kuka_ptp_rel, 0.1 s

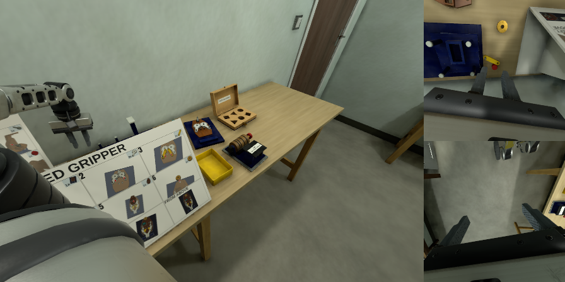R joints 153 63 -110 109 -51 115 -130, 302 -295 466, 0 0 -100, 0 100 0, 110. L joints 89 93 -114 53 97 -73 20, 210 735 102, -13 7 -99, -86 48 15, 30. Torso joints 455. Base. Head 34 42. Camera 109 47 535, 62 42 -66, 57 -82 0

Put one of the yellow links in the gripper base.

L: PTP_REL {A1 -1.70, A2 -1.08, A3 -0.74, A4 -2.09, A5 3.94, A6 0.93, A7 8.28}
